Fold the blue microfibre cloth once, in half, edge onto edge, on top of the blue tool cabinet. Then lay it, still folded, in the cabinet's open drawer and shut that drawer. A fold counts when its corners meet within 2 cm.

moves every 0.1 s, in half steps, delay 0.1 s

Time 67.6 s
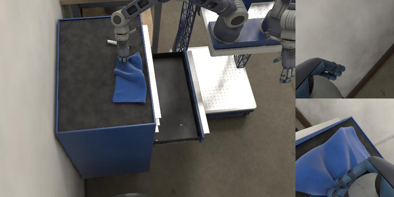C562 R482832482501600500510500400003t517525605i519541605m504540604r489539602e544741516 L644771430500600500487500599081t513510603i518411604m503411605r489410602e677704527

Rt498523492i498488495m499497499r500502500
Rt496509497i499503500m499509502r500508501
R499500502t496492499i501520502m499518501r499522501
Rt497486499i502524500m500521501r500525500
Rt497485499i502524497m500518499
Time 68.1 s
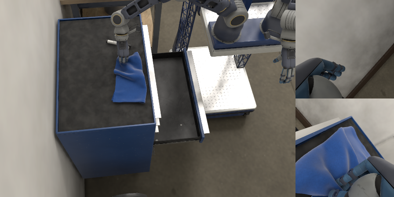C562 R482832482501600501510501400023t514520605i517555608m503555605r489557603e543741516 L644771430500600500488500599081t513510603i518411604m503411605r489410602e677704527

Rt499491500i501519495m501517499r501510499
Rt500497500i501513495m501514499
R500498503m500510499
Ri500501500
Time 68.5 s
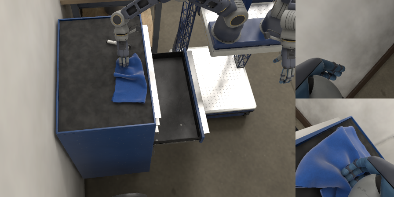C562 R482832482501600501510501400049t513511604i518573602m504573604r489567602e543742516 L644771430500600500488500599081t513510603i518411604m503411605r489410602e677704528

Ri500495503m500501500
Ri499493503m500496501
R502500501m500494501
R500500503i500496501m500494501
